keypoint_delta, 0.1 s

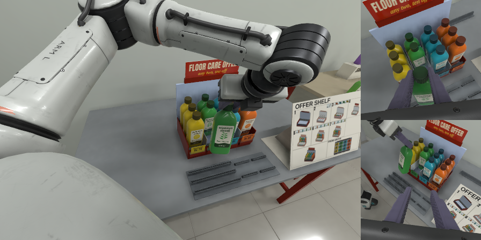R 438 179 220, -55 67 49, 67 0 74, 44. L 151 265 362, 0 77 64, 100 2 -2, 32. Base. Head 36 42. Camera 593, 0 67 74, 100 0 0

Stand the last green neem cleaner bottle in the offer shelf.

R499499500501500499501500499 L521503512453494508518495503 B500500500 E500500
